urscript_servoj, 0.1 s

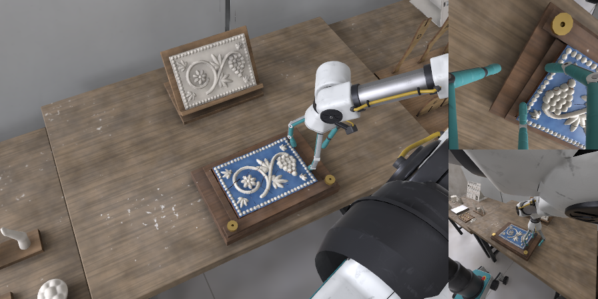R joints 1 86 -44 116 63 -56 -37, 327 -499 54, -1 0 -100, 28 96 0, 85, tips 0 -49 199, 42 24 200, -42 24 200. Torso joints 544. Base. Camera 51 97 997, 40 -37 -84, -68 -73 0
servoj([0.0228, 1.4955, -0.7664, 2.0317, 1.1030, -0.9743, -0.6448])
rq_move(132)
set_thumb([0.000, -0.049, 0.199])
set_index([0.042, 0.024, 0.200])
set_middle([-0.042, 0.024, 0.200])
set_torso([0.544])
set_base([0.000, 0.000, 0.0000])

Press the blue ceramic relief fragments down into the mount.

servoj([0.0261, 1.4833, -0.7649, 2.0351, 1.0913, -0.9804, -0.6323])
rq_move(120)
set_index([0.041, 0.033, 0.200])
set_middle([-0.046, 0.032, 0.199])
set_base([0.000, 0.000, 0.0001])
